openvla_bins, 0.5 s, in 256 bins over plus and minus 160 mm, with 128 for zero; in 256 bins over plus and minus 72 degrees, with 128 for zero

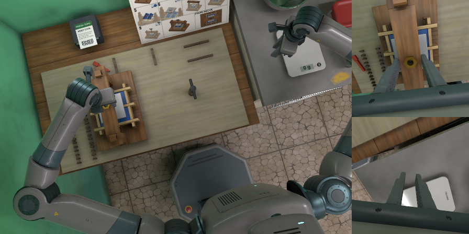R 401 -267 1066, 0 10 100, 26 -96 9, 24. L -269 -44 1020, 0 10 100, 97 -24 3, 52. Base. Camera 1199, 0 -10 -100

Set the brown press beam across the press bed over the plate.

128 128 128 128 128 128 48 128 128 132 128 128 128 131 128 128 128
